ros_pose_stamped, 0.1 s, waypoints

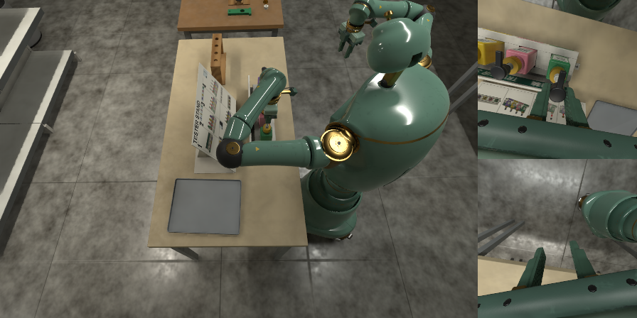R 361 -314 223, 0 0 -100, -94 35 0, 40. L 361 205 221, 2 -2 -100, -72 70 -2, 23. Base. Camera -18 704 1071, 34 -30 -89, -70 -71 -3
right_pose: {position: {x: 0.3608, y: -0.3138, z: 0.2227}, orientation: {x: 0.570, y: -0.822, z: -0.001, w: 0.001}}
right_gripper: {position: 0.0397}
left_pose: {position: {x: 0.3609, y: 0.2051, z: 0.2206}, orientation: {x: -0.389, y: 0.921, z: -0.011, w: 0.004}}
left_gripper: {position: 0.0231}
base: {forward: 0.0000, left: 0.0000, turn_left: 0.000}

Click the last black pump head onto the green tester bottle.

right_pose: {position: {x: 0.3612, y: -0.3139, z: 0.2224}, orientation: {x: 0.573, y: -0.820, z: -0.001, w: 0.000}}
left_pose: {position: {x: 0.3616, y: 0.2049, z: 0.2092}, orientation: {x: -0.393, y: 0.920, z: -0.009, w: 0.003}}
left_gripper: {position: 0.0152}
base: {forward: 0.0007, left: 0.0002, turn_left: 0.001}
